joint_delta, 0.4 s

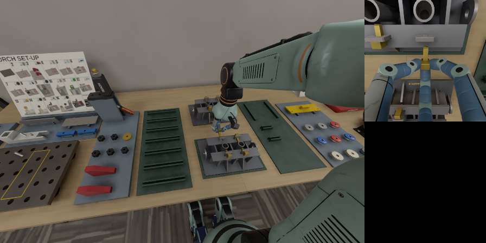R joints 2 -1 112 0 61 -61, 364 -13 91, -7 -1 -100, 51 86 -4, 6, tips 0 -14 146, 11 8 147, -4 3 145. Torso joints 146. Base. Camera 60 199 536, 64 -9 -77, -14 -99 0

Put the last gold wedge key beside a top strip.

R500492515499493479494t500513494i485486490m511493493 B500500500
